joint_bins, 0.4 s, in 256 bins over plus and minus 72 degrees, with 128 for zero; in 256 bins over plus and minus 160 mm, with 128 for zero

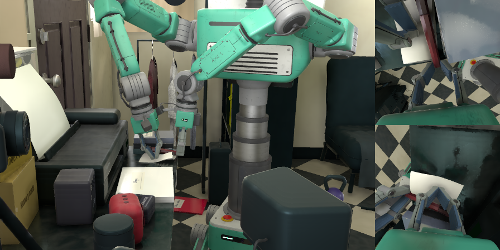R joints 119 21 27 107 -44 -31 20, 451 -193 15, -11 22 -97, 31 -92 -24, 0. L joints 109 -17 53 88 -68 -44 25, 393 -133 18, 5 -11 -99, -92 -38 0, 15. Torso joints 230. Base. Camera 1575 359 448, -90 -36 -26, -37 93 1

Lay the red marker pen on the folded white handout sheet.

130 128 128 129 129 127 128 0 128 128 128 128 128 128 128 0 128 128 128 128
